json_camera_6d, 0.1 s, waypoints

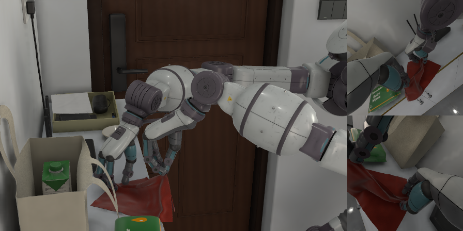R -155 188 1385, -1 93 38, -72 25 -64, 24, tips 21 36 153, 30 80 155, 5 80 154. L -28 132 1269, -1 93 37, 100 -1 4, 0, tips 21 -52 153, 31 -62 155, 8 -59 154. Camera 1679, 1 -93 -37
{"right": {"position": [-0.155, 0.188, 1.385], "rotation": [0.689, 0.277, -0.670, -0.725, 0.253, -0.641], "gripper": 0.024, "thumb": [0.021, 0.036, 0.153], "index": [0.030, 0.080, 0.155], "middle": [0.005, 0.080, 0.154]}, "left": {"position": [-0.028, 0.132, 1.269], "rotation": [-0.044, -0.371, 0.928, 0.999, -0.008, 0.044], "gripper": 0.000, "thumb": [0.021, -0.052, 0.153], "index": [0.031, -0.062, 0.155], "middle": [0.008, -0.059, 0.154]}}

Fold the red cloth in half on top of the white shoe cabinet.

{"right": {"position": [-0.154, 0.191, 1.386], "rotation": [0.743, 0.257, -0.618, -0.669, 0.274, -0.691], "gripper": 0.024, "thumb": [0.021, 0.035, 0.153], "index": [0.031, 0.080, 0.155], "middle": [0.005, 0.080, 0.154]}, "left": {"position": [-0.029, 0.132, 1.269], "rotation": [-0.040, -0.371, 0.928, 0.999, -0.008, 0.040], "gripper": 0.000, "thumb": [0.026, -0.086, 0.137], "index": [0.028, -0.039, 0.144], "middle": [0.007, -0.049, 0.148]}}
